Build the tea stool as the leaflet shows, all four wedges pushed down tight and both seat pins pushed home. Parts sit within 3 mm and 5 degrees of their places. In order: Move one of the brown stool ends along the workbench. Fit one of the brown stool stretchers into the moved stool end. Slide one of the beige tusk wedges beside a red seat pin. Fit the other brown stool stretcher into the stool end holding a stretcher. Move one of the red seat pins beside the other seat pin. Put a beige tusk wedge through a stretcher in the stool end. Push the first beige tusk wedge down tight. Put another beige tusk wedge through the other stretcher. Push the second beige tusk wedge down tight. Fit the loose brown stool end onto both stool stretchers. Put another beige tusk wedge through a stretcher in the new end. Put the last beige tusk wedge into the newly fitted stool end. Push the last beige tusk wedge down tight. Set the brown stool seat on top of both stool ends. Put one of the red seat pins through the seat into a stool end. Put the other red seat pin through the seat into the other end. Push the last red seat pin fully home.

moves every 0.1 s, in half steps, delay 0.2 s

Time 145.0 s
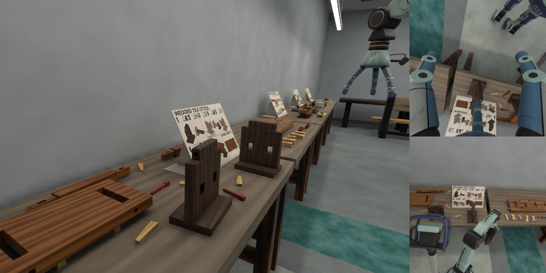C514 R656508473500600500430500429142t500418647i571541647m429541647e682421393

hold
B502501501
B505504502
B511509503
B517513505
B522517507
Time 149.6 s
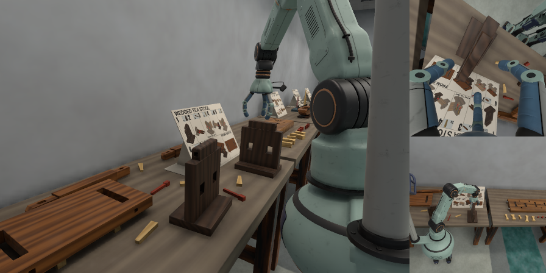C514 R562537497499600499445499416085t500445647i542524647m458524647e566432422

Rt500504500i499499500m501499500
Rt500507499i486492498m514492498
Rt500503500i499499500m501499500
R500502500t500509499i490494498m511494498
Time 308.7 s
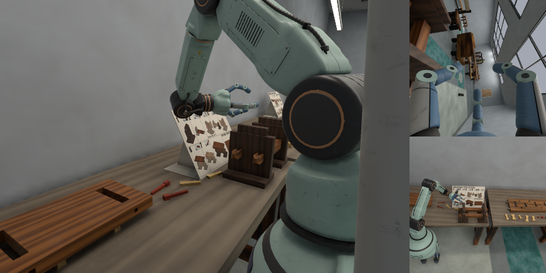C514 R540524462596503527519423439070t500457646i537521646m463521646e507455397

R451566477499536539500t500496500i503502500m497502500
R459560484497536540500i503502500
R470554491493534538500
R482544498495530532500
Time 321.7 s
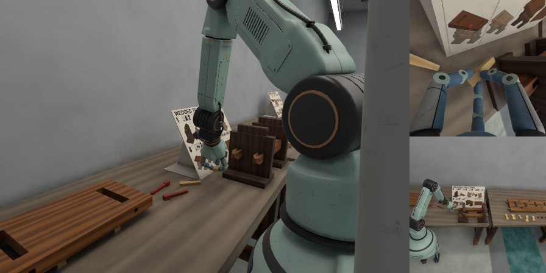C514 R517583459517583552596474510018t500481646i511507644m484510646e516449397

R532494472484534530500t500505498i498499499m504494497
R524490478486534533500t500504499i499499500m503495498
R520488480487536535500t500503499
R515486483487532532500t500504498m504495498
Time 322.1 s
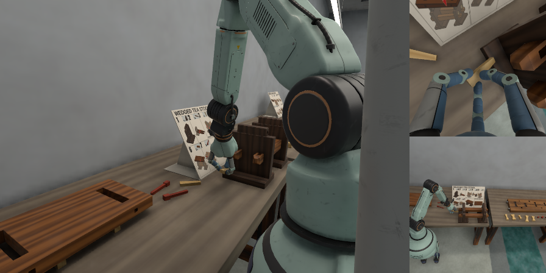C514 R524582453509592538599496486017t500482646i510506644m484510646e524444395

R512486485488530529500t500503498i501501500m502496498
R510484482488530529500
R510480479486532533500t500503499m502495498
R508472483488534536500
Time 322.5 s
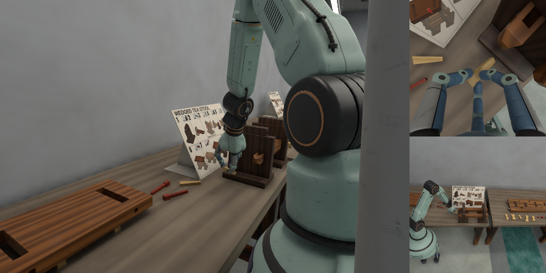C514 R526578449495595529591517462017t500481646i511506644m484510646e531440393

R507466488491534537500t500504499m503495498
R503460498492534539500t500504499m503496499
R499458506494532539500
R496456512500530540500
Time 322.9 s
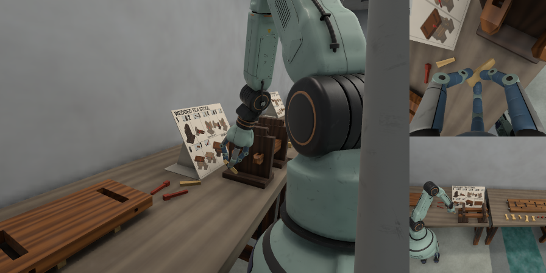C514 R527572446477594526573534441018t500481646i511507644m483509646e537437391

R499454517503530541500
R505454523506532542500i499499500m505495497
R510456527507532541500t500505498i498498499m507494496
R518458531511530538500i497498499m508494496
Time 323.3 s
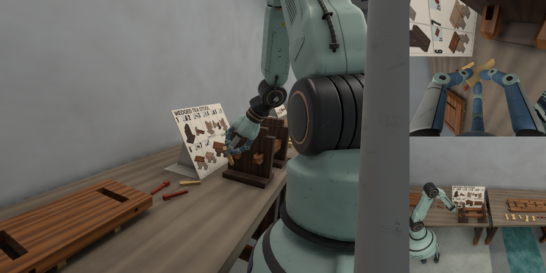C514 R526560450455581536539555426018t500482646i511507644m483509647e545433387

R526464536515530538500t500507497i496498498m508493496
R534472542517532534500i496498498m508492496
R544482546518530529500t500508496m508492495
R540496536515522519500
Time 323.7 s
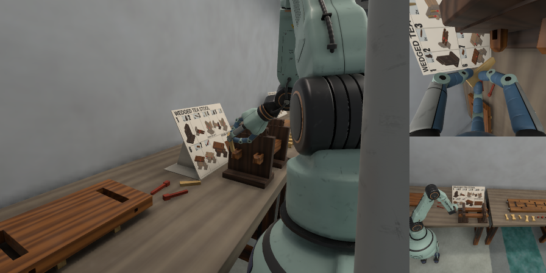C514 R531551459445562556503568427014t500482646i507504642m485510646e551434389

R524512523508510509500m507491496
R509516511t500506498i501500501m505491497
R502510503t500503499i504502502m501493498
Ri505503503m501494499
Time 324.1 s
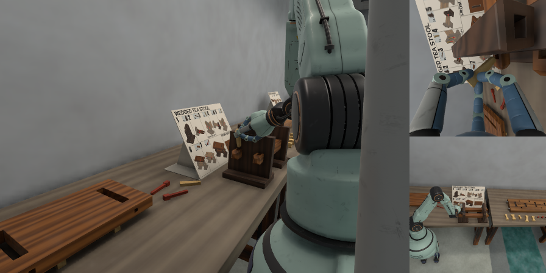C514 R537552465446553565490573432012t500483646i506504642m485511646e555439395

hold
Rt500503499
R496502500501502497500m503495498
R492504503502502492500
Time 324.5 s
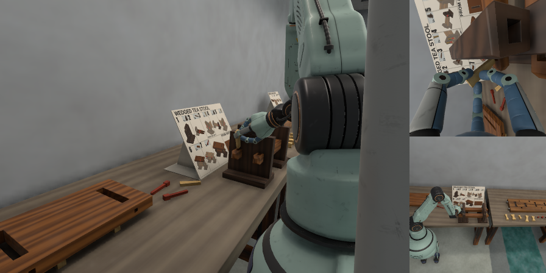C514 R537552465446553565490573432017t500482646i511506645m483510647e555439396

R492508503502502492500
R495510503501502494500
R499512506501500494500
R502512506501500497500
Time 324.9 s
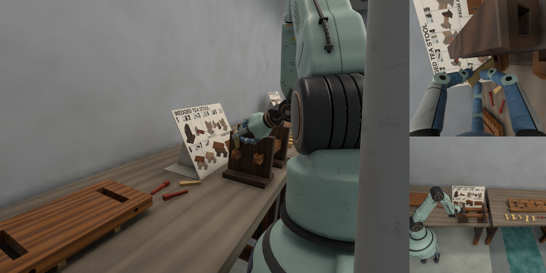C514 R536554465450555567493574433018t500481646i511506645m483509647e553439396

R503512505
R502514503
R501512502
hold
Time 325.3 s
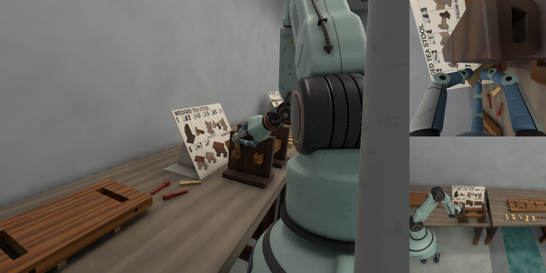C514 R536557466450555567494574434018t500481646i511506645m483509647e553441398

hold
R500500500
hold
Rt500502499m502498499
Rt500501500m501500500
Rt500498500i502501500m498501500
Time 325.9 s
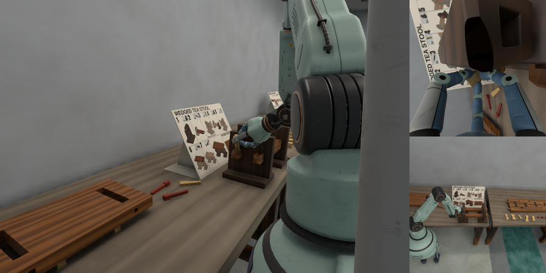C514 R536558467450555567494574434018t500481646i511506645m483510647e554442399

Rt500495500i504502500m496502500
Rt500489500i511507501m491505500
Ri512507502m492504500
Rt500494500m495503500
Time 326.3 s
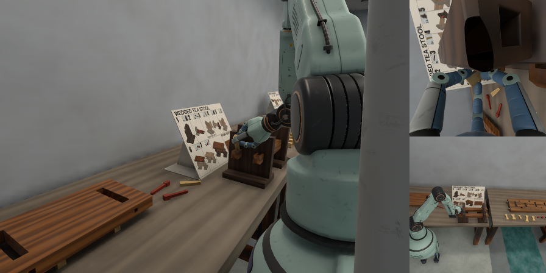C514 R536558467450555567494574434027t500476647i515508645m479512647e554442399

Rt500499500i506503501
hold
hold
hold
hold
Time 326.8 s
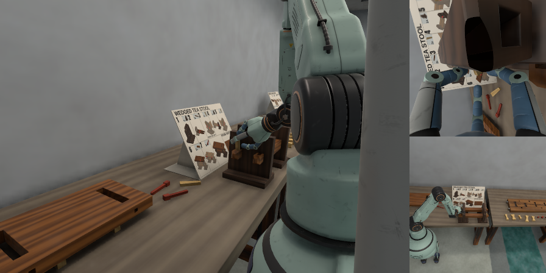C514 R536558467450555567494574434042t500471647i525514647m474515647e554442399

R493486490
R485472481
R479470478503498501500
R474474481504498500500t500494500i505503500m495503500
R461476487509496499500t500486500i512507500m488507500
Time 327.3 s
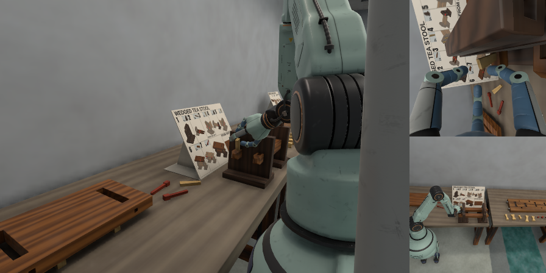C514 R534553463450555567494575434042t500471647i525514647m474515647e551438394

R450478492513494499500t500495500i505503500m496502500
R457482497512494500500t500488500i511507500m489506500
R471490500509496499500t500490500i509506500m491505500
R490504507i509505500
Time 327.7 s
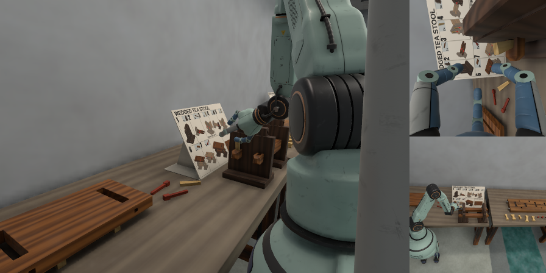C514 R524548461448550569497580440061t500461647i533519647m467519647e546436391

R504516514
R511514517
R511504517
R511500517
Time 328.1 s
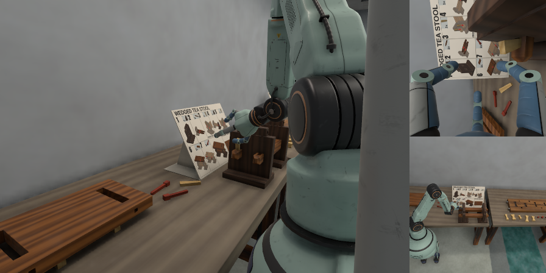C514 R524550464448549570498581442080t500452647i542524647m458524647e546438394

R512502518
R510508515
R504514509
R498516501
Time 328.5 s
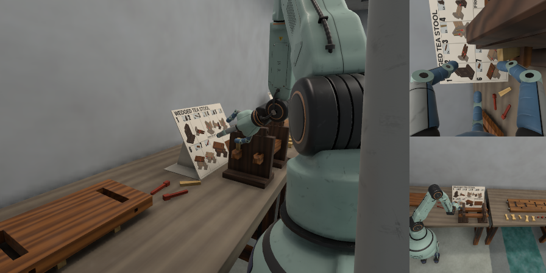C514 R526551468448549570497581442080t500451647i542524647m458524647e548439396

R495514496
R493502490
R493490485
R494480487
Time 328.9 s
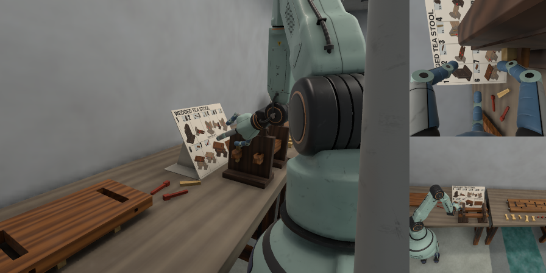C514 R525553467448549570497581442081t500451647i542524647m458524647e547441397

R497476492
R500486496
R500496500
hold
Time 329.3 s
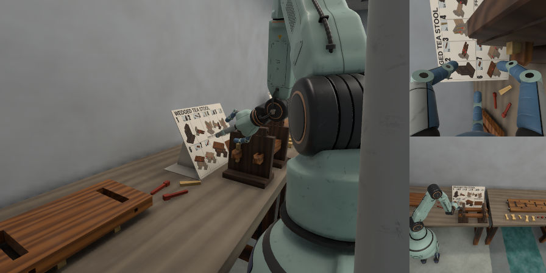C514 R525549465448549570498581442081t500451647i542524647m458524647e547437393

hold
R509504513500498500500
R516508525
R517512527
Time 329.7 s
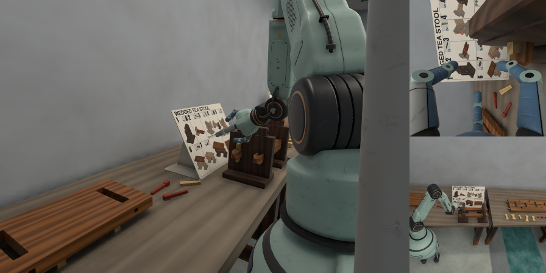C514 R525549465448549570498581442081t500451647i542524647m458524647e547437393

R514512522
R509512513
R503512508
R499510503
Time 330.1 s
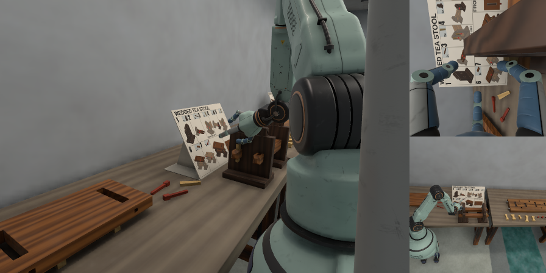C514 R528552471447549569498581442081t500451647i542524647m458524647e549441398

R500502500
R497488495i502504501
R493476490i502504500
R491476487i501502500
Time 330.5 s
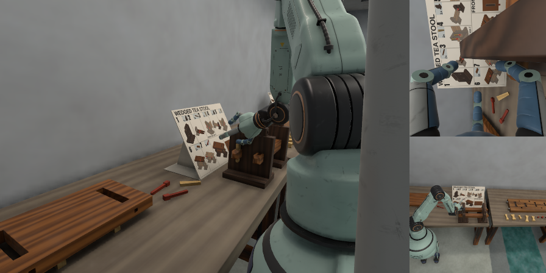C514 R528552471447549570498581442080t500451647i541523647m458524647e549441398

R490482485i500500499
R493490490i500499500
hold
hold
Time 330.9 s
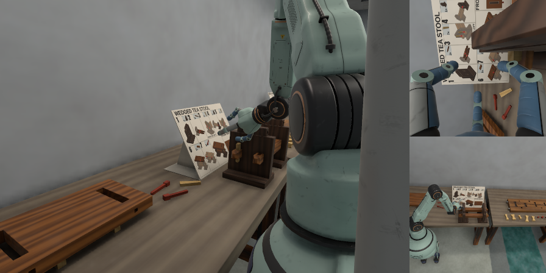C514 R526548468447549570498581442081t500451647i542525646m458524647e548437393

hold
R484484486502494499500
R465470472502488496500
R446476468505474490500
R431494471509460485500
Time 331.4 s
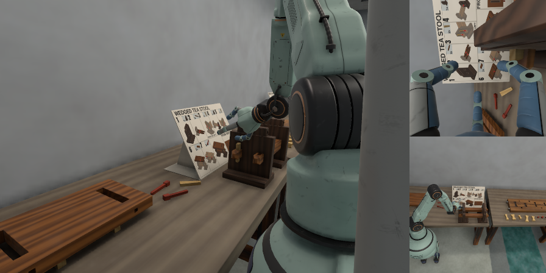C514 R524546466446549568500582442081t500451647i542524647m458524647e546435390

R430508476511454483500
R435514478512454485500
R440518474512452485500
R444520472512452485500
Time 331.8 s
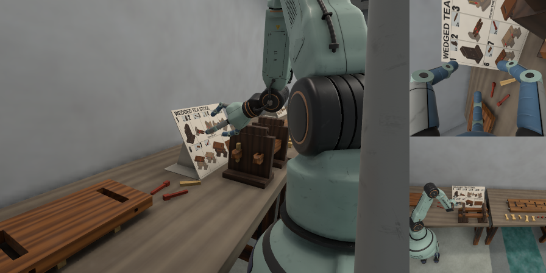C514 R509545459433551554526584452081t500451647i542524647m458524647e542435389

R449520469513452487500
R453520468513452487500t500505500i496498500m504498500
R456520469513454487500t500504499i495497499m505497499
R458520468514454489500t500504500i496498500m503498500
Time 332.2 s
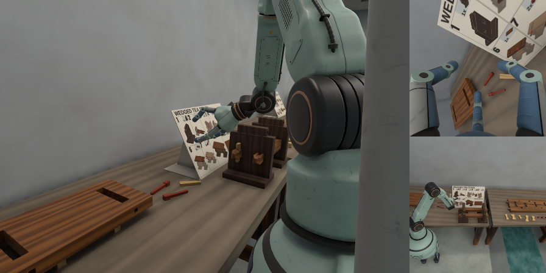C514 R497549452423555533549583474081t500451647i542524647m458524647e539438393

R461520466514452489500t500503499i496498499m504498499
R466518465512452490500t500501500i500500501m500500501
R472522464513452491500m500501500
R476526463513454491500i501501500m499501500
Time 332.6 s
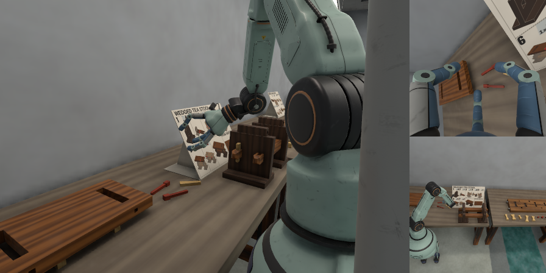C514 R488554444421560511561579503070t500457646i537521646m463521646e535441396

R479526464513452491500
R482524464515452493500
R485524467515452493500
R487524468515452493500
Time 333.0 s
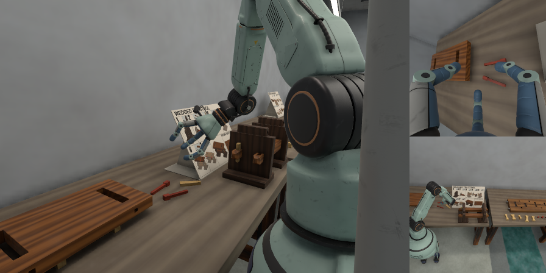C514 R483560436425566489559573534072t500456646i538522646m462522647e531444399

R490524470513452494500
R494524473513452494500t500505500i496497500m504497500
R498526475513452494500
R502526477513452494500t500501500i499499500m501499500
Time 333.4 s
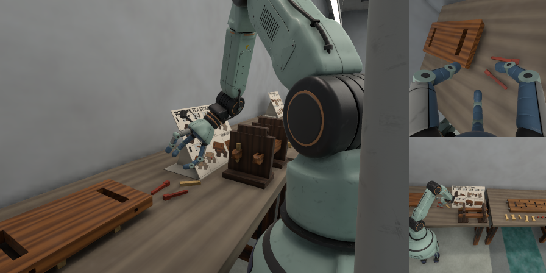C514 R481564429434570473547566558072t500456646i538522646m462522647e528447400

R505524478513452494500t500504499i494497499m506497499
R507524481513452494500t500500501i500500501m501500500
R506524484511452495500t500504499i496498499m505497499
R507522486511450495500t500499501i501500501m499500501
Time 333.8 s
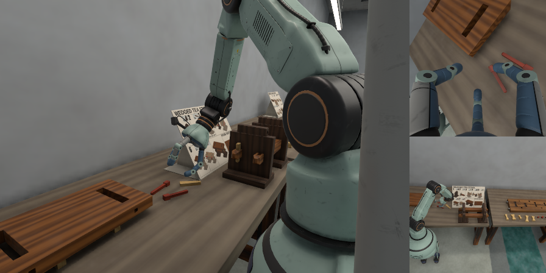C514 R482571423453577458521556580062t500461646i534519646m466519646e522451402

R511520491511450495500m499500500
R511520495511452495500
R512520500511452495500
R511518502508452495500
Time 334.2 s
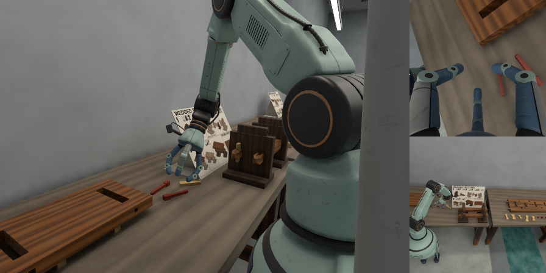C514 R485576421473583450490549587061t500461647i534519647m467519647e517455402

R510518505508450495500
R508520509508450495500t500506500i495498500m504498501
R508518512508450495500
R508516516508450495500t500502499i499500499m501500500
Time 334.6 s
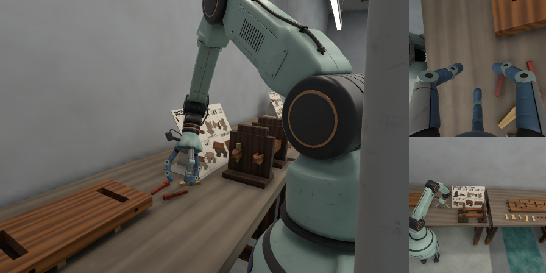C514 R488580422495587450460544580062t500461647i534519647m466519646e511459403

R508516519507452493500t500505498i494496498m506497498
R507514522507452493500t500501500i499499500m501499500
R504512528509450492500m501499500
R499510532509450492500
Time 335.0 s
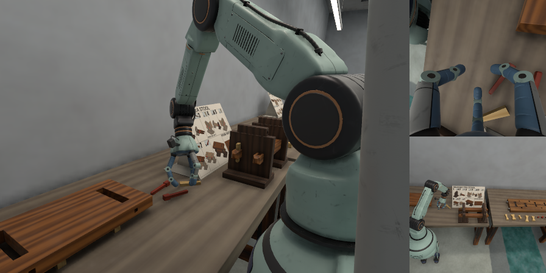C514 R490584426517589457434542562051t500467646i529517646m471517646e505463402

R496508534507450493500t500499500
R493506533506450491500
R491506537508450490500
R487504539508452490500t500505500i495497500m504498500
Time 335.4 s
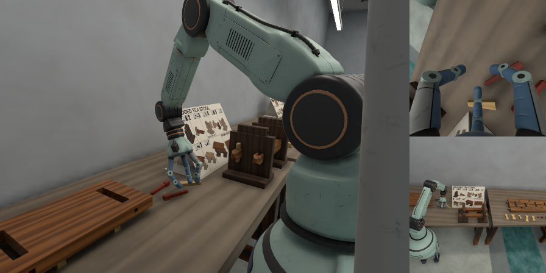C514 R490586434535589472417544535051t500466647i529517647m471517647e500467401

R484502541507452488500t500505500
R479500542506452487500t500505500m504498500
R476496540507454488500i496498499m504498499
R476494540507456488500t500506498i492496497m508495497
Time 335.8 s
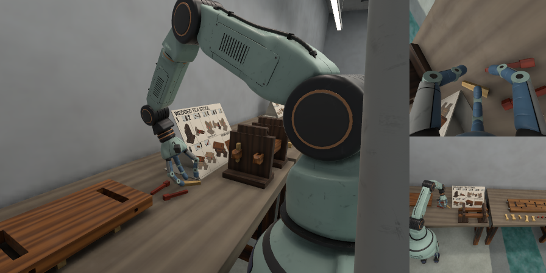C514 R487586443549587492413550506043t500470647i525515647m474515647e494471399

R479494530506466491500t500501500i500501500m501499500
R483494518506480494500i502501501
R491496508m497502502
R499500503502498499500
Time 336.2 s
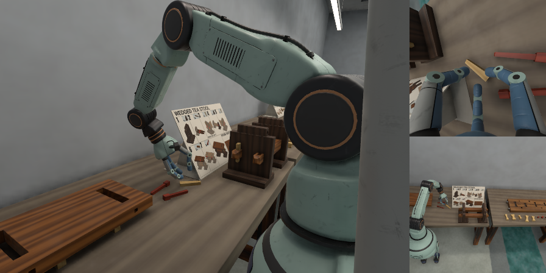C514 R482585451555583511419556484034t500474646i521513646m478512645e490473397

Rt500499500
hold
R500502500
R506518501
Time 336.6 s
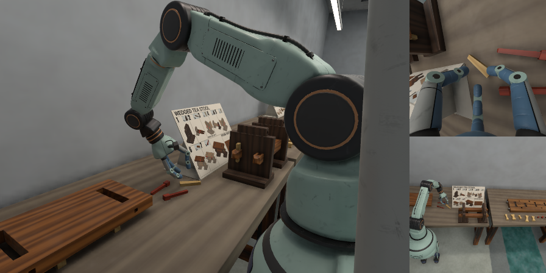C514 R482585452556582513420557482039t500472646i524514647m476514647e490473397

R510534501
R511538502
R508534502
R507528500
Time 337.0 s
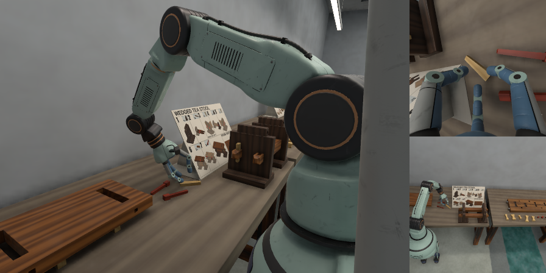C514 R483591452556582513420557482039t500472646i524514647m476514647e489477398

R506518501
R504510502
hold
Rm499501500
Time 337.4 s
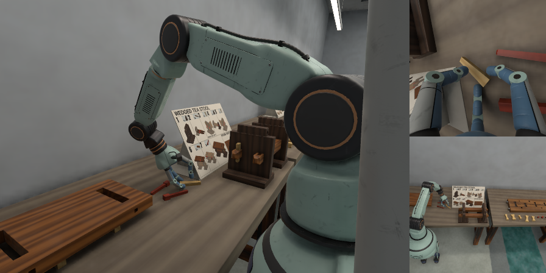C514 R485595452556582513420557483039t500472646i524513646m477513646e489480400

Rt500505500i495498500m505498500
Rt500511500i489495500m510495500
Rt500511500m510495500
Rt500502499i496499499m503498499
Rt500503498i493497497m506496497
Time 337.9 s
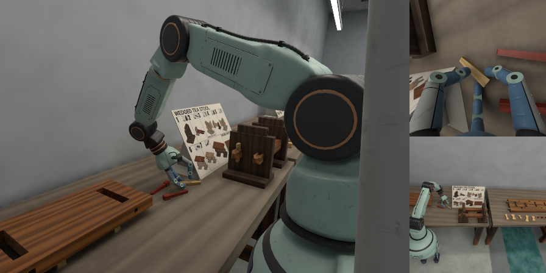C514 R485595452556582513420557482023t500481646i517509647m483510647e489480400

Rt500506497i489495494m510495494
hold
hold
Rt500501499
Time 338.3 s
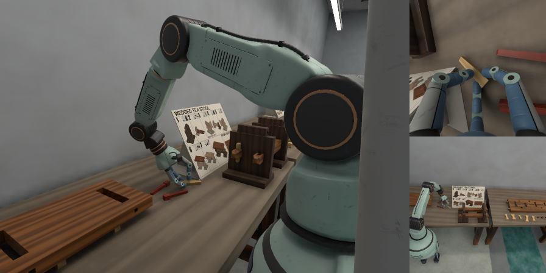C514 R485595452556582513420557482016t500486644i516506645m484506645e489480400

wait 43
R500498500
R502488499
R502474499
R502458499
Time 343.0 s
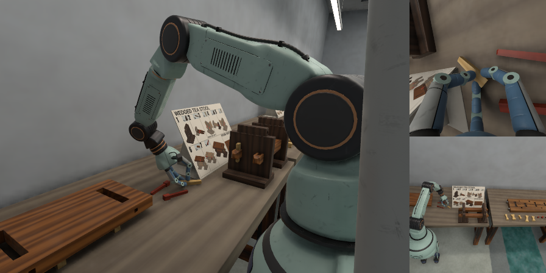C514 R485595452556582513420557482015t500487643i516506645m484506645e489479399

R502448499
R502456499
R500470500
R498484501
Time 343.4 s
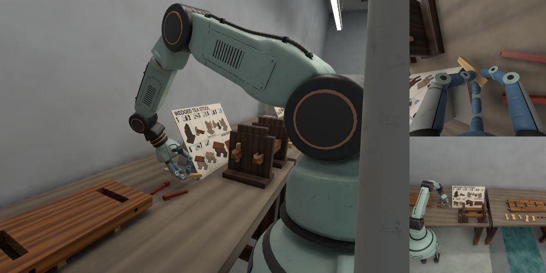C514 R485585452555582513420557482015t500487643i516506645m484506645e491472397

hold
hold
hold
hold
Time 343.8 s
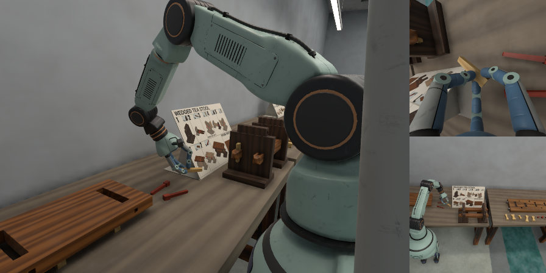C514 R485582452556582513420557482015t500487643i516506645m484506645e492471397

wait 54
B498500500
B496499500
B495499500
B494500500
B492500500
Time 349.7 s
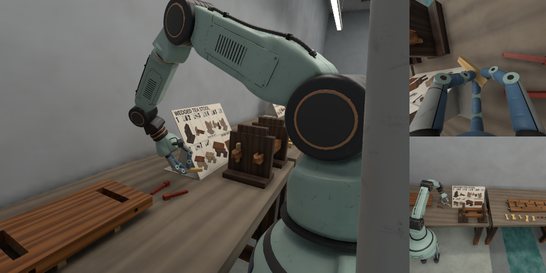C514 R486583452556582513420557482015t500487643i516506645m484506645e493471397

B491500500
B491499500
B490499500
B490499500
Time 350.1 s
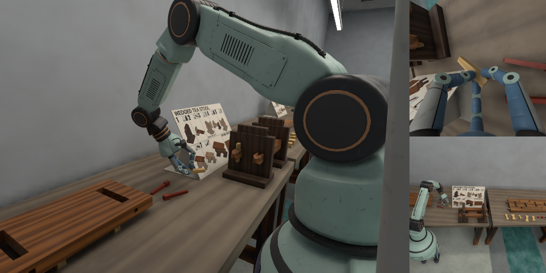C514 R489582450556582513420557483015t500487643i516506645m484506645e496471394

B490500500
B491500500
B491500500
B491499500
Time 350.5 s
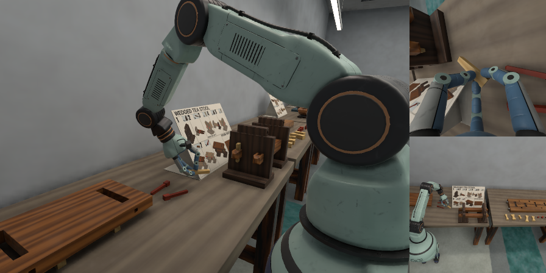C514 R493582448556582513420557482015t500487643i516506645m484506645e500471392

B492499500
B494500500
B495500500
B496500500
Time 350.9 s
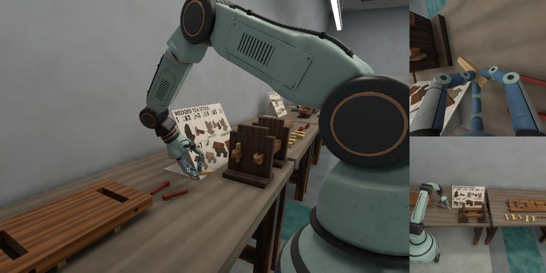C514 R496582446556582513420557482015t500487643i516506645m484506645e503471391

hold
B499500500
B499500500
B498500500
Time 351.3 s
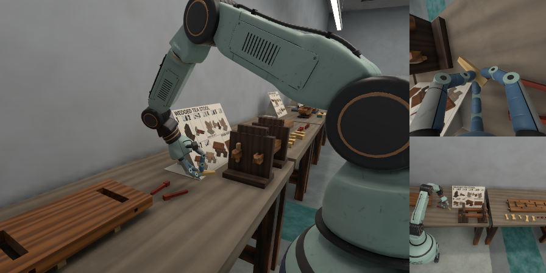C514 R497582445556582513420557483015t500487643i516506645m484506645e504471390

B496499500
B494499500
B493500500
B492500500
